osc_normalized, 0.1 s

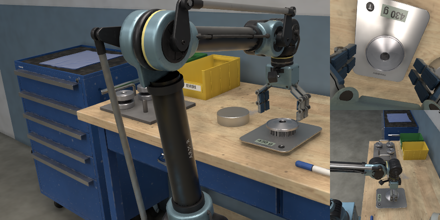R 714 42 74, 0 0 -100, 0 100 0, 120. Camera -406 -653 570, 64 69 -33, 71 -70 -9

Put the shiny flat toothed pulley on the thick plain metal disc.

[0.000, 0.000, 0.000, 0.000, 0.000, 0.000, -0.99]
